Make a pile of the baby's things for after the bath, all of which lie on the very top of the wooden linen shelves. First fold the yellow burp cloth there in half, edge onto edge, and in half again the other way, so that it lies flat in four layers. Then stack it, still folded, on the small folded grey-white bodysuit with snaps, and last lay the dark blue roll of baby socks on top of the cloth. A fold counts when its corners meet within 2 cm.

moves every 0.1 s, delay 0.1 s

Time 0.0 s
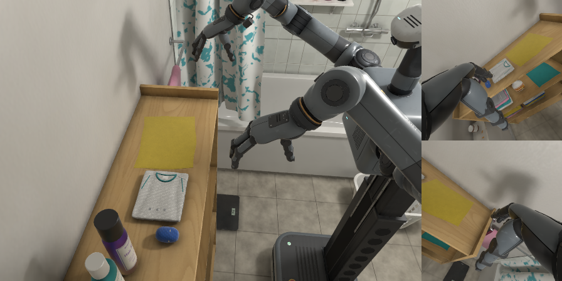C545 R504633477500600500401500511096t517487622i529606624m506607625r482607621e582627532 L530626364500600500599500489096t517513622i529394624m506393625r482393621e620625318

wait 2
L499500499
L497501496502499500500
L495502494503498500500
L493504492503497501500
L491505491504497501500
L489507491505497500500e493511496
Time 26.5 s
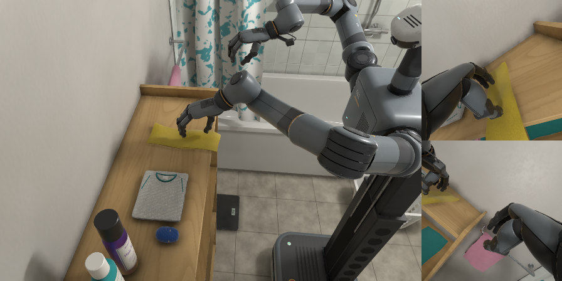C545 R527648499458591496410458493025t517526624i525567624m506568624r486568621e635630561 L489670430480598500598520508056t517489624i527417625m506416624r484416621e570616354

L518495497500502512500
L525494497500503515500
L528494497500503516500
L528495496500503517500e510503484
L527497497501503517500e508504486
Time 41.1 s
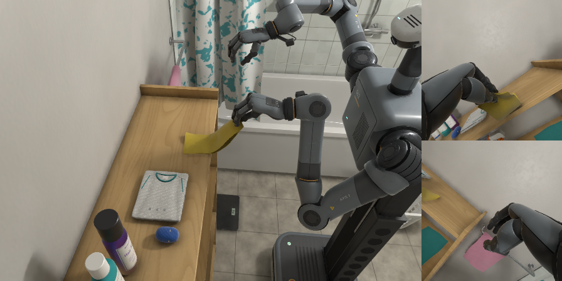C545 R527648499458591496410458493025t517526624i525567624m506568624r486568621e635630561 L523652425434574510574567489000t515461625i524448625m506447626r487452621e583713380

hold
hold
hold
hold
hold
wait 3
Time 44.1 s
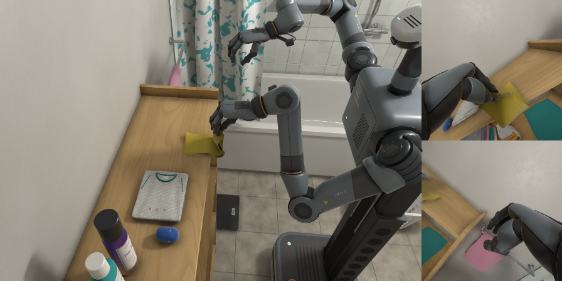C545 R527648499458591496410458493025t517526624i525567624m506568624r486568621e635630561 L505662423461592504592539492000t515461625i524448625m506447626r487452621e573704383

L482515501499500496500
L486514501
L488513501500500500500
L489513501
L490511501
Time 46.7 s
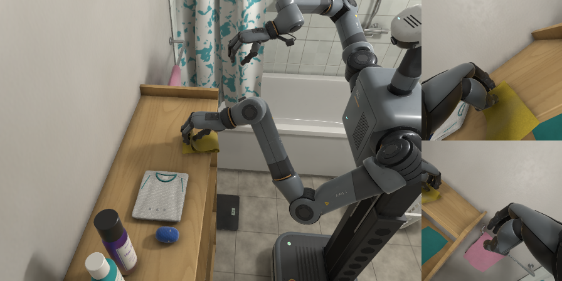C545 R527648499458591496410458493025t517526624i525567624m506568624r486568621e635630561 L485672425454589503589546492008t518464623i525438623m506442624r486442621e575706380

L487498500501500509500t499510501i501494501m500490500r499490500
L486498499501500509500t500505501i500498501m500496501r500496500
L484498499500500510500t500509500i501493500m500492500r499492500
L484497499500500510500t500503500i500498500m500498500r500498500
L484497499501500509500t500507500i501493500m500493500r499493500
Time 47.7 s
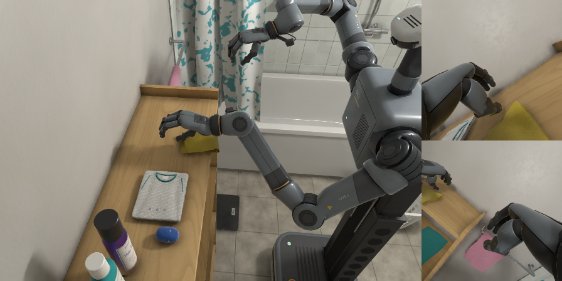C545 R527648499458591496410458493025t517526624i525567624m506568624r486568621e635630561 L470667425428570505569572494041t517482624i526425624m506424624r485424621e576707377

L508488499500499504500
L512495500
L520499500500498502500e509508496
L529500500500497503500e514512495
L539500501500496504500
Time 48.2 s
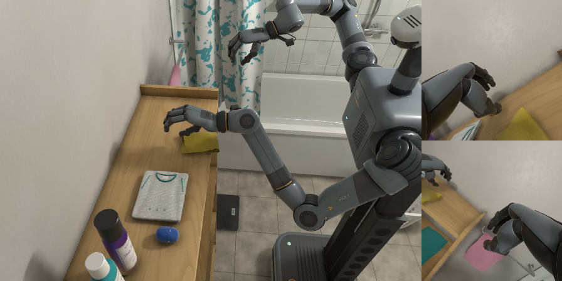C545 R527648499458591496410458493025t517526624i525567624m506568624r486568621e635630561 L478663425424565504565576496041t517482624i526425624m506424624r485424621e580711376

L547500501500495505500
L550500501500495506500
L550502501500495506500t500503500i500497500m500497500r500497500
L545514500501496506500t500505500i501494500m500495500r500495500e533518490
L537525499500497506500m500495500e538517482
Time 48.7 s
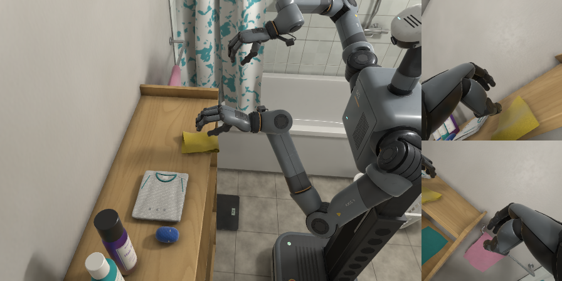C545 R527648499458591496410458493025t517526624i525567624m506568624r486568621e635630561 L503663425417556498556583501044t517484624i526423624m506423624r485423621e595721374

L527530498500499505500e537513481
L518529498500500504500e532509483
L510522499e521505488
L505514500500500501500
L502506501
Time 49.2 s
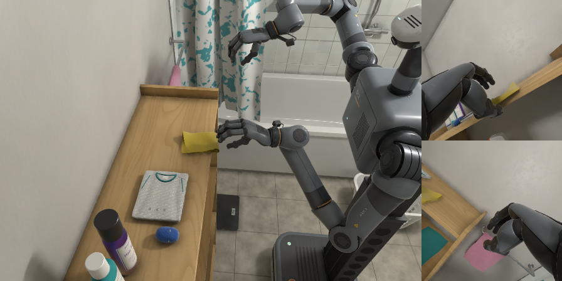C545 R527648499458591496410458493025t517526624i525567624m506568624r486568621e635630561 L514677424414550496550586502052t517487624i527419624m506419624r484419621e610725366

L501502501
hold
hold
hold
hold
L496504500t500501500m500499500r500499500
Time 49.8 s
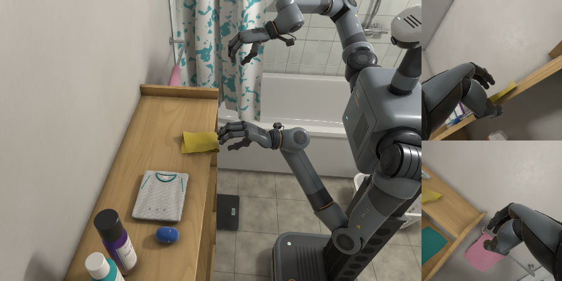C545 R527648499458591496410458493025t517526624i525567624m506568624r486568621e635630561 L514678425413550497550587502052t517487624i527419624m506419624r484419621e610725366

L492508501500499500500
L488513501
L484514501500499500500t500501500
L482511500500499500500
L483505500
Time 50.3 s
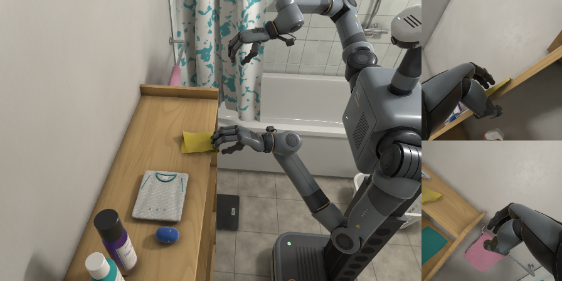C545 R527648499458591496410458493025t517526624i525567624m506568624r486568621e635630561 L507684425414550495550587503053t517488624i527419624m506418624r484418621e609725367

L486501500
L489500500t500497500i500502500m500503500r500502500
L495499500t500495500i500503500m500501500r501506500
L500498500t500498500m500502500r500502500
L502497500i500500501r500503500
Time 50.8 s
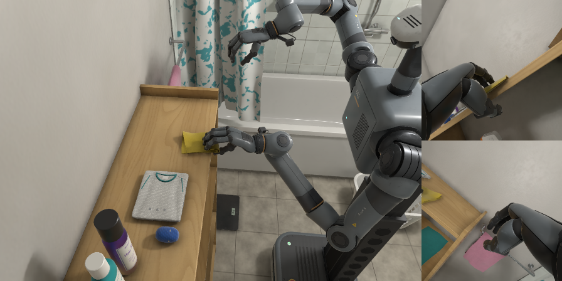C545 R527648499458591496410458493025t517526624i525567624m506568624r486568621e635630561 L502684425414550495550587503048t517485624i526421624m506420625r485422621e606724368

L502498500t500495500i500503501m500503500r500504500
L502498500t500498500i500502500m500502500r500502500
L502498500t500496500i499506500m500505500r500505500
L502498500t500496500i499506500m500505500r500505500
L502498500t500493500m500507500
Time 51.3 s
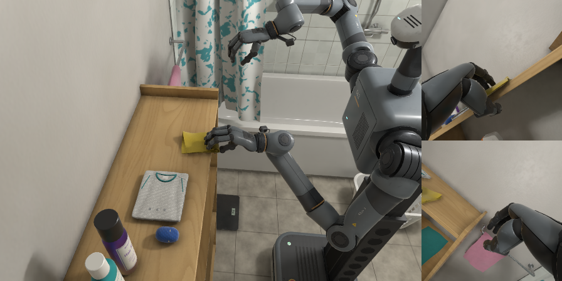C545 R527648499458591496410458493025t517526624i525567624m506568624r486568621e635630561 L503682425414550495550587503039t517481624i526426625m506425625r485427621e606725368

L502498500t500496500i499506500r500505500
L502498500t500494500i499506500m500505500r500505500
L502498500i499506500m500505500
L502498500t500494500i499507500m500505500r500505500
L502497500m500505500r500505500
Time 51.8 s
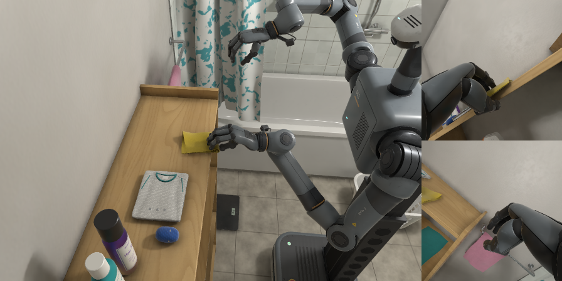C545 R527648499458591496410458493025t517526624i525567624m506568624r486568621e635630561 L504681425414550495550587503023t517474624i525435625m506433625r486434621e606725368

L502497500t500494500i499507500m500505500
L502498500m500505500r500505500
L502498500t500495500i499506499m500505500r500505500
L502498500t500495500i499508499m500505500e498499497
L502498500t500495500m500505500r500505500
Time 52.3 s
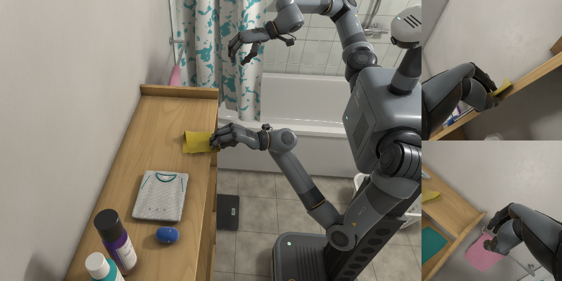C545 R527648499458591496410458493025t517526624i525567624m506568624r486568621e635630561 L505680425414550495550587503008t517467624i524443625m506440625r486441621e606724368

L501498500t500495500i499506500m500505500r500505500
L501498500t500493500i499508499m500506500r500505500
L500495500t501492499i499508498m500506499r500505500
L500492499t501497499i500506498m500507499r500505500
L499489499500500499500m500507499r500505500
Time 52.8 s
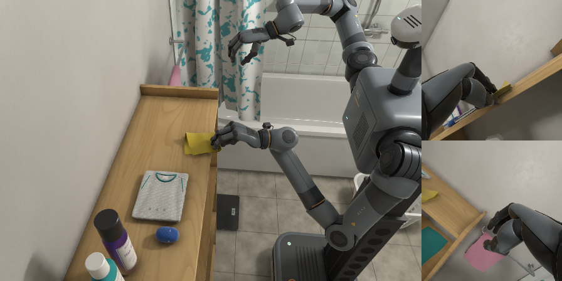C545 R527648499458591496410458493025t517526624i525567624m506568624r486568621e635630561 L506678425414550495550587503003t516467625i524448625m506446626r487448621e605724368

L497485499500500497500m500507499r500504500
L492478499501500494500t502485496i499506498m500502498
L489473499501500492500t503477494i499510497m500503497
L486472497500500491500t504471491i499513495m500505496e468485517
L483473493500500492500
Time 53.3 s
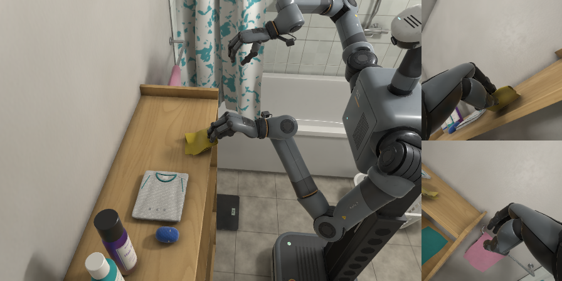C545 R527648499458591496410458493025t517526624i525567624m506568624r486568621e635630561 L501666424420559495559580504002t516466625i524448625m506447625r487451622e593720376

L480475489501500493500
L479477486501500495500t503474490
L481480486500500496500
L483483487500500496500
L487487491
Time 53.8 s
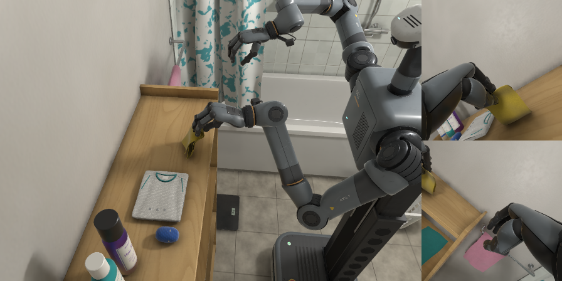C545 R527648499458591496410458493025t517526624i525567624m506568624r486568621e635630561 L491654418426567496567574504001t516465625i524448625m506447625r487451622e580711380

L492492495500500499500
L497496497
hold
hold
L500500500
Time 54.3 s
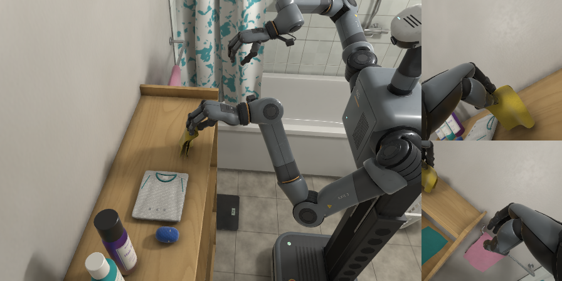C545 R527648499458591496410458493025t517526624i525567624m506568624r486568621e635630561 L489652416427568496568573504001t516465625i524448625m506447625r487451622e578709380

hold
hold
hold
hold
hold
